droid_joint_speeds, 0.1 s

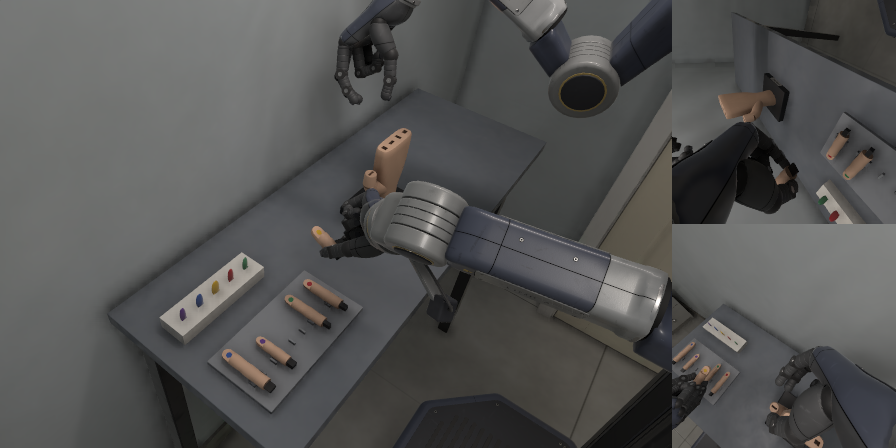R joints -6 34 -10 84 25 -100 22, 486 -18 272, -45 31 -84, 89 22 -40, 34, tips 15 21 124, 24 70 125, 7 70 125, -10 40 66, -21 39 60. L joints 18 -19 -10 107 33 -57 -129, 405 160 135, 70 21 -68, -4 96 27, 6, tips 15 -32 124, 16 -62 125, 7 -44 68, -10 -41 60, -21 -40 55. Torso joints 745. Base. Camera 153 576 650, 38 -61 -69, -80 -59 9

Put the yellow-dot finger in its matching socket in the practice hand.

[-0.08, 0.15, 0.09, -0.39, 0.25, 0.07, -0.02, 0.79, 0.010, 0.107, -0.020, -0.010, -0.053, -0.010, -0.012, -0.060, -0.020, 0.000, 0.000, -0.019, 0.004, -0.001, -0.020, 0.12, -0.32, -0.66, 0.14, -0.58, 0.85, -0.01, 1.00, 0.000, 0.000, 0.000, 0.000, 0.011, 0.001, 0.000, 0.000, 0.000, 0.000, 0.000, 0.000, 0.000, 0.000, 0.000, 0.001, 0.000, 0.000, 0.00]
